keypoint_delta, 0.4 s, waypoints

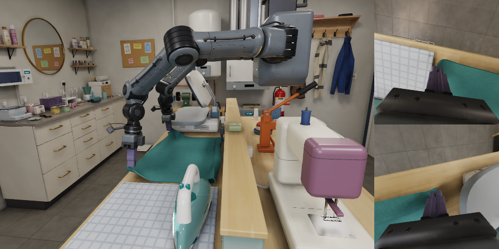R -125 381 1401, 2 92 40, 16 -40 90, 3. L -233 372 856, -10 99 -13, 16 15 98, 3. Base. Camera 452, -1 25 97, 100 3 0

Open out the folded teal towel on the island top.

R483538502491496507490500499 L481547503485499497487500506 B500500500
